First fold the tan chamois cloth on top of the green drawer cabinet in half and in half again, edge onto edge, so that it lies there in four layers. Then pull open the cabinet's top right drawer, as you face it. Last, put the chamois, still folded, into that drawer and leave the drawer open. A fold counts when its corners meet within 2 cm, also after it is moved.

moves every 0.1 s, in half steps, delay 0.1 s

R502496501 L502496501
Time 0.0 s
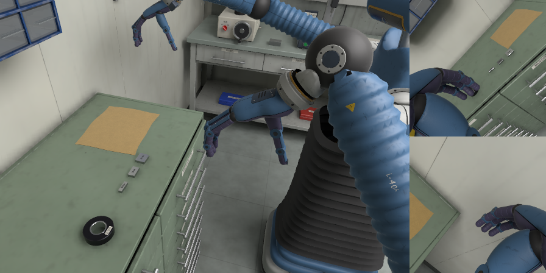C538 R461594500500600500403500526116t515473639i523611642m506611642r489611637e562576585 L525592357500600500597500474116t515527639i523389642m506389642r489388637e604624284

R502498501
L502498501
Re496500495 Le504504501
hold
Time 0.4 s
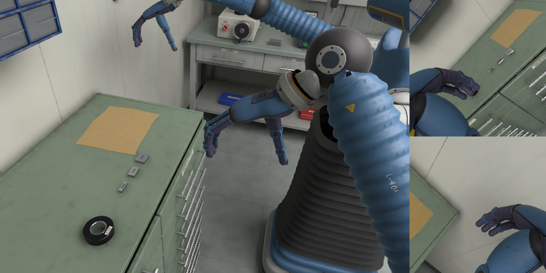C538 R461594500500600500403500526116t515473639i523611642m506611642r489611637e562576585 L525593357500600500597500474116t515527639i523389642m506389642r489388637e604624284

Re498490494 Le506500500
R503504503e498494494 Le507504502
Re500486494 Le509500502
R502500501e498488494 Le511500501
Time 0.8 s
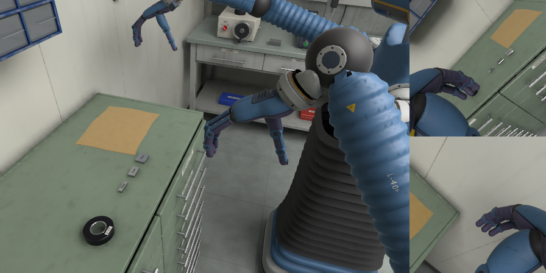C538 R461594500500600500403500526116t515473639i523611642m506611642r489612637e563573586 L525592357500600500597500474116t515527639i523389642m506389642r489388637e606623285

Re498488494 Le511500503
Re500484494 L503498503e511498503
Re501482496 Le512500505
Re499484496 Le514500504
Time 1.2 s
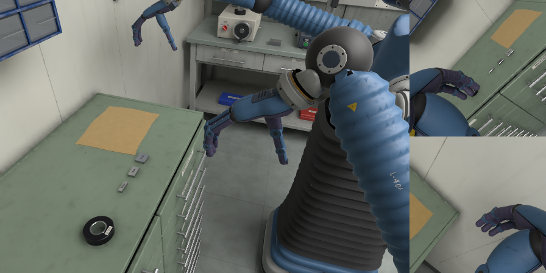C538 R461594500500600500404500526116t515473639i523611642m506611642r489612637e564570586 L525592358500600500596500474116t515527639i523389642m506389642r489388637e607622285

Re500480494 Le516496506
Re500482494 Le516498506
Re500482494 Le514498506
Re500482494 Le514500506
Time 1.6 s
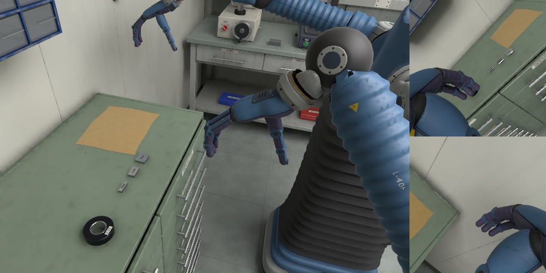C538 R461594500500600500403500526116t515473639i523611642m506611642r489612637e565564587 L525593358500600500596500474116t515527639i523389642m506389642r489388637e611621286

Re498482494 Le515498508
Re500480494 Le517496508
Re498480494 Le517496508
Re498482494 Le517498508
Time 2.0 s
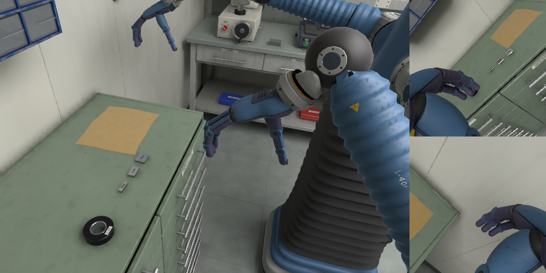C538 R461594500500600500403500526116t515473639i523611642m506611642r489612637e566559587 L525593358500600500596500474116t515527639i523389642m506389642r489388637e614620287

Re498482494 Le517496508
Re498484494 Le517496509
R502494501e498482494 Le519494509
Re498480494 Le519492509
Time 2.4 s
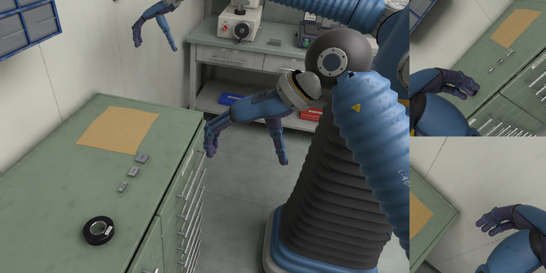C538 R461594500500600500403500526116t515473639i523611642m506611642r489612637e566556587 L525592357500600500597500474116t515527639i523389642m506389642r489388637e616619289

Re498482494 L504496501e519494509
Re498482494 Le518494511
Re498482494 Le520492511
Re498480494 Le522488510
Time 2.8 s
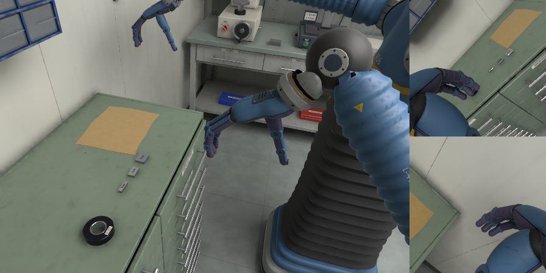C538 R461594500500600500403500526116t515473639i523611642m506611642r489612637e567550587 L525592357500600500597500474116t515527639i523389642m506389642r489388637e621616291

Re496482493 Le522490510
Re496486493 L502496501e517490509
R504496501e496492493 Le512494507
Re496494493 Le510496505
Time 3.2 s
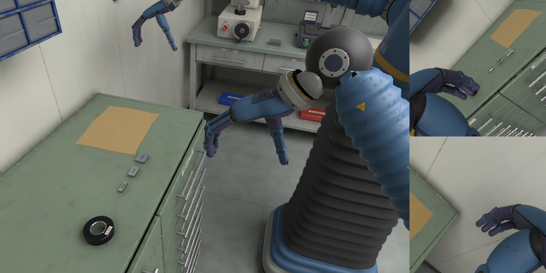C538 R461594499500600500403500526116t515473639i523611642m506611642r489612637e567546588 L525592357500600500597500474116t515527639i523389642m506389642r489388637e625614293

hold
Re496496493 L502492501e505496503
R503496503
hold
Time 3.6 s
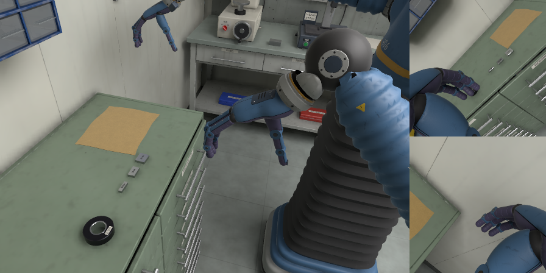C538 R462595499500600500403500526116t515473639i523611642m506611642r489612637e567546588 L525592357500600500596500474116t515527639i523389642m506389642r489388637e626614293

hold
hold
hold
hold
R500502492498500501500t500501500i500499500m500499500r500499500 L485502519t500499500i500501500m500501500r500501500
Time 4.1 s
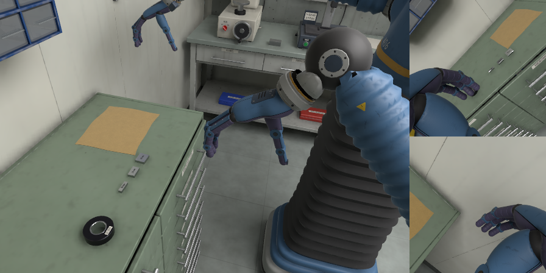C538 R461594500500600500403500526116t515473639i523611642m506611642r489612637e567545588 L525592357500600500596500474116t515527639i523389642m506389642r489388637e626613293

R497510482496500501500t500504502i500496500m500496500r500496500 L463508538502500499500t500496501i500502500r500504500
R494516479496498501500t500507503i500494501m500495500r500495500 L448514549504498499500t500482505i499512501m500508500r500504500
R492516479496498501500t500511504i500492501m500494500 L441514555504498501500t500496502i500501500m500502500r500501500
R494514479494500502500t500507502i500495500r500498500 L440516557504500501500i500501500m500503500r500503500
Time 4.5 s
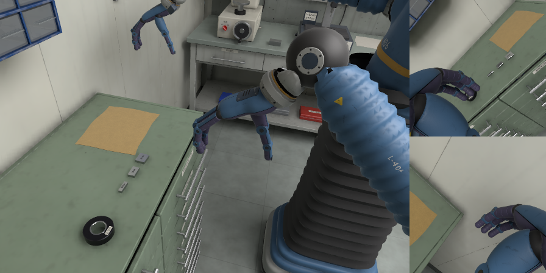C538 R460597496500600498403500525113t515478641i523606643m506607642r489607637e566548585 L516595365501600502597499475106t515516642i523397643m506394642r489392637e617605291

R496514480t500499500i500502499m500499500 L440516559504500501500t500501500i501500500r500505500
R496514480497498503500t500498498i500500499m500497500r500495500 L440516559506498500500t500486503i500509501m500505500r500506500
R496512480497498503500t500501499i500496500m500495500r500495500 L442514559t500499500i500501500m500502500r500501500e449418488
R497510482496500501500t500503500i500495500m500495500r500495500 L448512549504500501500t500501498i500502499m500505500r500503500e450418494
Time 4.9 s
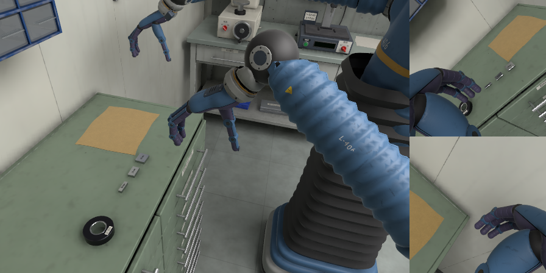C538 R458601491499600495403500525106t515482641i523603642m506602642r490603637e564550582 L503600377502600505597499475098t515511644i523400643m506397642r490397637e606589289

R497510484496500501500t500504501i500498500m500499500r500497500 L456510540504500501500i500502499m500505500r500504500e451488517
R498510486496500501500t500511502i500494500m500497500r500495500 L456510542507498502500t500499499m500505500r500505500e446564543
R497512484496498501500t500502500i500497500m500497500r500497500 L450514550t500498500i500501500m500501500r500504500e435588561
R494512481494498502500t500502500i500497500m500498500r500495500 L443514554504500501500t500491502i500505501m500503500r500505500
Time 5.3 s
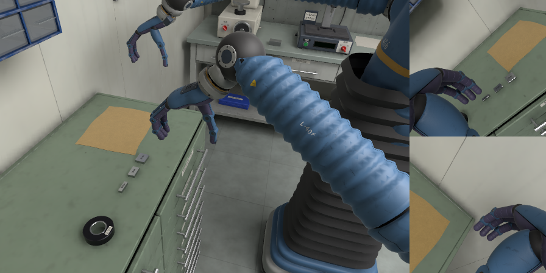C538 R457604488498600493403500525096t515488642i523598642m506599642r490599637e563552580 L494603385502600507597499476099t515515641i523401642m506402642r490401637e598590292

R494514481t500512501i500491500m500494500 L440516557504500501500t500499500i500502500m500502500r500501500
R494516481496500501500t500499499i500497500m500497500 L440516559504500501500t500500502i500504500m500505500r500503500
R496514478497500503500t500496501i500498500m500495500r500497500 L440516559504498501500t500500499i500503500m500505500r500504500
R496514478495500504500t500497498i500499500m500495500r500495500 L440516557504498499500t500496499i500504500m500505500r500505500
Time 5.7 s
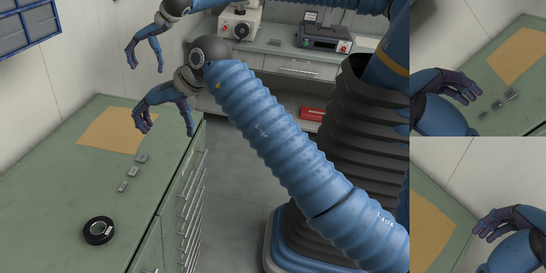C538 R455608482498599490403500524084t515493643i523591642m506593642r490594637e562556577 L479608398503599511597500476092t515512643i523405642m506406642r490405637e580606310

R496514480494498502500i500497500 L440516557t500495498i500504500m500505500r500505500
R494514481t500506498i500495500m500495500r500495500 L440516557504500501500t500498499i500504500m500505500r500505500
R494514479496500501500t500505500 L442516557t500496500i500504500m500505500r500505500
R495514476496500501500t500505501i500495500m500496500r500495500 L442518557504498501500t500492499i500505500m500505500r500505500
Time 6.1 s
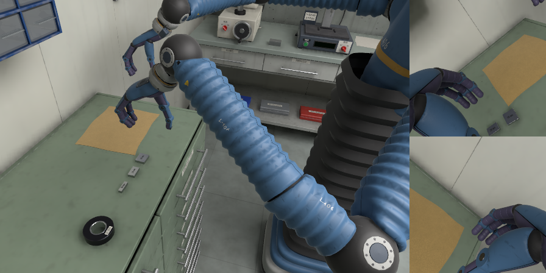C538 R454612478497599487403500523080t515492641i523588642m506588642r490589637e561558574 L467612409504599513597499477083t515509644i523410642m506412642r490411637e570611321

R496514480494500502500m500496500 L440516557504498501500t500490500i500505500m500504500r500504500
R496514480t500504501i500495500m500495500r500495500 L440516557504498501500t500493501i500505500m500505500r500505500
R496516480497498503500t500505501 L442516557504498501500i500505500m500504500
R496516478497498503500i500496500m500496500r500496500 L443516554504498501500t500496501i500505500m500505500r500504500
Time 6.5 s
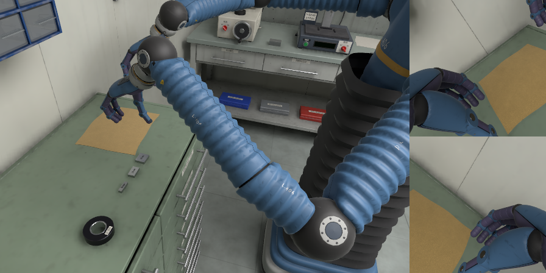C538 R452616473496599484403500523068t515498643i523581642m506582642r490582637e560562570 L452617422505599517597499478067t515499643i523417642m506418642r490418637e558616338

R494514479494500502500t500504500i500497500m500497500r500497500 L450514548504500501500t500498501i500501500m500501500
R494512481494500502500t500504500 L459510539t500489502i500506499m500503499
R499506490t500507501i500496499m500498499 L479502521t500500499i500502500m500501500
Rt500514502i499491498m500495499 L497498509t500499500i500502500m500502500
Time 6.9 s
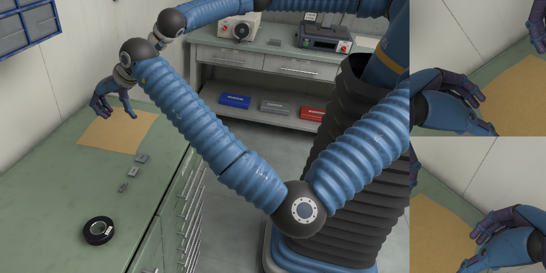C538 R450620468495598481403500522059t515505643i523578642m506578642r490579637e559564567 L442620431505598519597499478055t515492645i523422642m506422642r490421637e553617348

Rt499499500i500501500m501500500 Lt500503499m500500501
Ri500504501m500501501 Lt500501500
hold
Rm500501500
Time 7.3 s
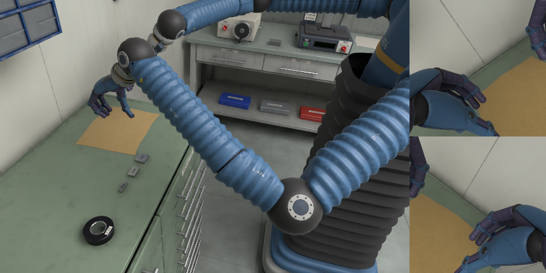C538 R450620468495598481403500522055t515507644i523577642m506577642r490579637e559564567 L442620432504598519597500478057t515494644i523423642m506423643r490421637e553617348

hold
R505494503 L504492501
R505492503
hold
hold
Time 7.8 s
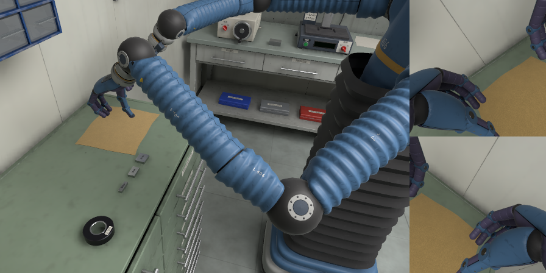C538 R450620468495598480403500522058t514505644i523578642m506578642r490579637e559564568 L442620432504598519598500478058t515495644i523423642m506422643r490421637e553617348

hold
R493514504 L493512504
R481532508 L481532508
R469552509 L470552511
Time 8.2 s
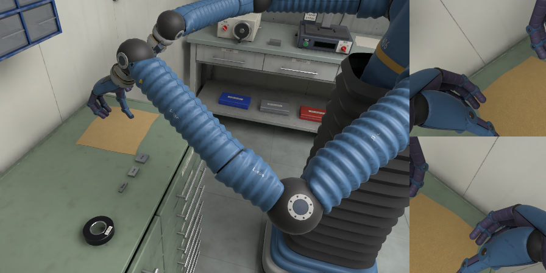C538 R449622469495598481403500522058t514505644i523578642m506578642r490579637e559565567 L441622432504598519598500478058t515495644i523423642m506422643r490421637e553617348

R464562511 L464562513
R464568513 L464568513
R469566513 L467566510501498502500
R479556508 L479556508
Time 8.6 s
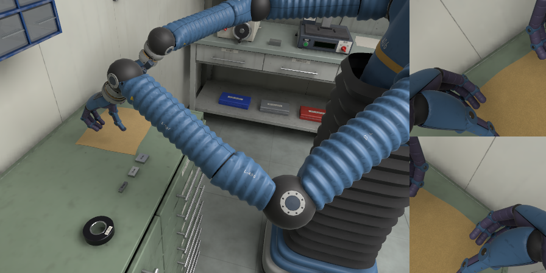C538 R440638471496598480402500522058t514505644i523578642m506578642r490579637e558573560 L432638434505598519598500478058t515495644i523423642m506422643r490421637e552622355

R489546505 L491546505
R497534503 L499534502
R502526501 L501524504
R504514501 L502512501
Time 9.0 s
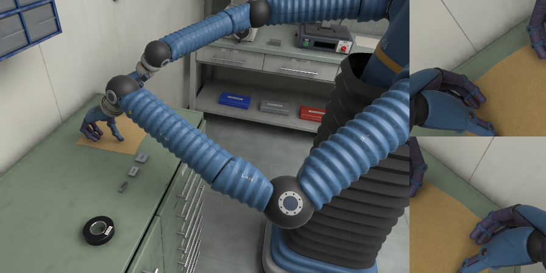C538 R438647472495598481403500522058t514505644i523578642m506578642r490579637e558577558 L430647435504598519598500479058t515495644i523423642m506423642r490421637e553625357

Re500516485 Lm500499500
hold
hold
Rt500501500
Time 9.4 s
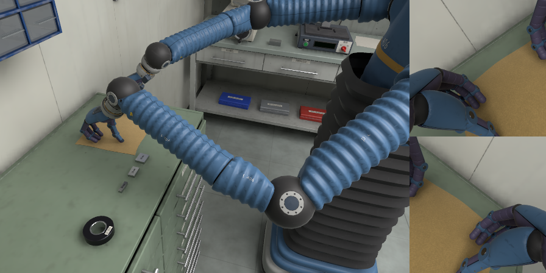C538 R438647472495598480403500522058t515504643i523578642m506578641r490579637e558578558 L430647435504598519598501479058t515495644i523423642m506423642r490421637e553625357

Rt500503500i500497500m500497501r500497500 Lt500497500i500504500m500503500r500503500
Rt500507501i500493500m500494501r500493500 Lt500493501i500507500m500506501r500507500
Rt500510501i500490500m500491501r500490500 Lt500490501i500510500m500509501r500510500
Rt500512501i500489500m499490501r500489500 L503504503t499488501i500510500m500511501r500511500
Rt500512501i500489500m499489501r500490500 L503504503t499488500i500510500m500511500r500510500
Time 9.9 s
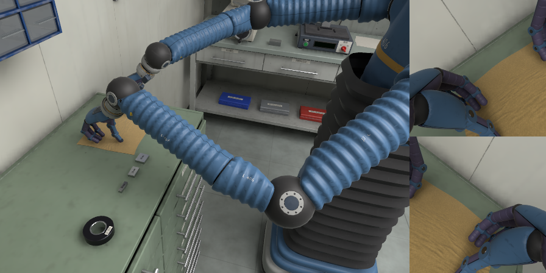C538 R438647471495598480403500522044t515510644i523569642m506570642r490570637e558578557 L430647435504598519598501479044t516490644i523432642m506430642r490430637e553625357

Rt499512500i500490500m500489500r500490500 Lt499488500i500510500m500511500r500510500
Rt499512500i500490500m500490500r500490500 Lt500488500i500511500m500510500r500510500
Rt499512500i500495500m500495500r500495500 Lt500488500i500506500m500504501r500505500
Rt499506500i500494500m500495500r500495500 Lt499495500i500505500m500504501r500505500
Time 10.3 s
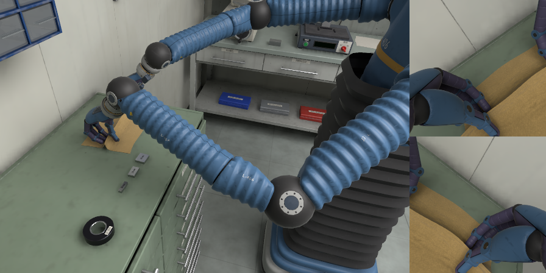C538 R438647471495598480403500522018t515523644i523556642m506556642r490557638e558578557 L430647435504598519598500479016t515476644i523445643m506445642r490443638e553625357

Rt500505500r500496500 Lt499495500m500504501r500504500
Rt500505500m500497501 Lt499500500i500501500m500499500r500504500
Lt500494500i500503499m500500499r500506500
Rt499505500 Lt500489499i499505497m500501499
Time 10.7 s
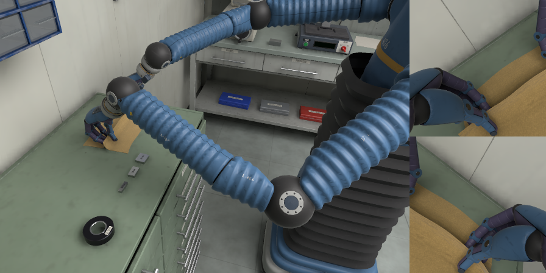C538 R438647471495598480403500522009t515527644i523551642m506551642r490552638e558578557 L430647435504598519598500479010t515473644i523448642m506447641r490448638e553625357

Rt500505500i500497499m500499500r500496500 Lt500486499i499506497m500503499
Rt500509500i499494498m500498499r500493500 Lt500487500i499506498r500502500
Rt500513500i499492497m500497499 Li499507498m500503500
Lr500502500
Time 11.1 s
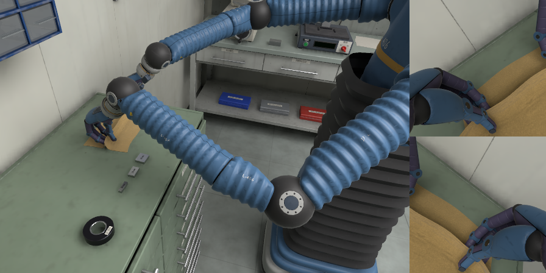C538 R438647471495598480403500522007t515528644i523550642m506550641r490548638e558578557 L430647435504598519598500479006t515469644i523449642m506448641r490451638e553625357

Rt500513499 Lt500488499
Lr500502499
hold
R502500501t500512499r500498499 L502500501i498507497
R502492501t500510500 L504492501
R502488501t500509500i499494498 L504488501t500490500i499506498
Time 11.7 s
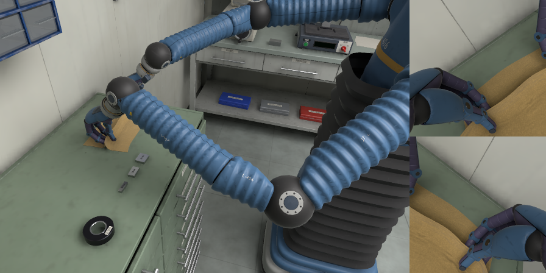C538 R438647471495598480403500522005t515530644i523550642m506550642r490546638e558578557 L430647435504598519598500479005t515469644i523449642m506449641r490452638e553625357

Rt500506500m500498500r500497500 Lt500492499r500502500
Rt500504500i499497499 Lt500495500i500505499m500501500
Rt500503500m500499500 Lt500497500i499504499r500502499
R503494503t500502500i499498500 Lr500503499
